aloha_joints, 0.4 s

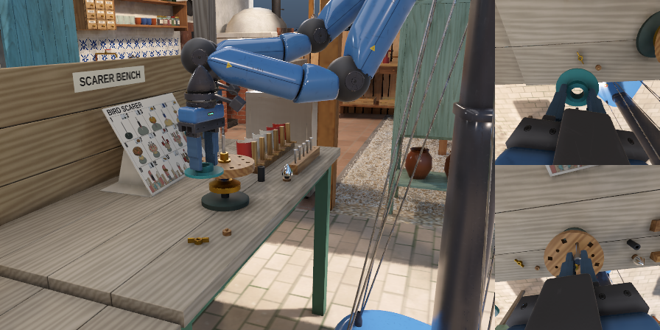R joints -27 44 45 0 -89 35, 611 53 199, 0 0 -100, -14 -99 0, 14. L joints 19 20 86 0 -106 -44, 530 370 205, 0 0 -100, -42 -91 0, 40. Torso joints 839. Base. Camera 241 1270 464, 20 -94 -27, -98 -20 -2
[0.330, 0.353, 1.503, 0.002, -1.856, -0.769, 0.42, -0.468, 0.765, 0.783, 0.000, -1.548, 0.612, 0.15, 0.839, 0.000, 0.000, 0.000]

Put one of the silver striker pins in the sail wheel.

[0.330, 0.353, 1.504, 0.002, -1.857, -0.769, 0.31, -0.469, 0.773, 0.736, 0.000, -1.509, 0.613, 0.07, 0.839, 0.000, 0.000, 0.000]
